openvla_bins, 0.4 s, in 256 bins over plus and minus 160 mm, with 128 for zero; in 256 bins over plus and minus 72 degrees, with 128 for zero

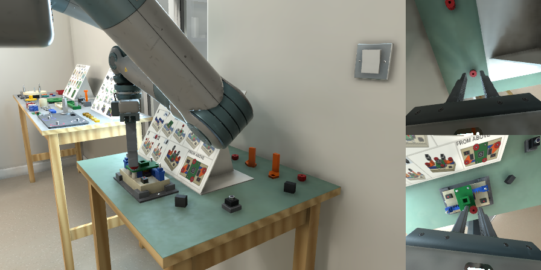R -186 66 845, 0 97 25, 20 25 -95, 30. L -15 6 1252, 0 97 25, -86 13 -49, 40. Base. Camera 367, 0 -97 -25

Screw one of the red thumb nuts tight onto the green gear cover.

129 128 128 128 54 108 59 128 128 128 128 128 128 80 128 128 128
